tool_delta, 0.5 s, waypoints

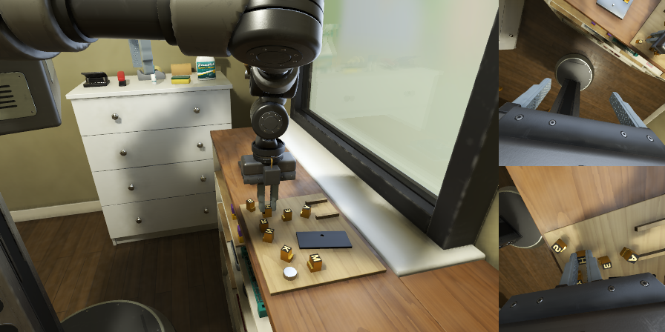R 35 389 570, 0 100 0, 99 0 15, 15. L -248 101 721, 0 100 0, 50 0 -87, 110. Camera 424, -1 45 89, 100 2 0

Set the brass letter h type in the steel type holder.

R549508450500500500494 L499501500
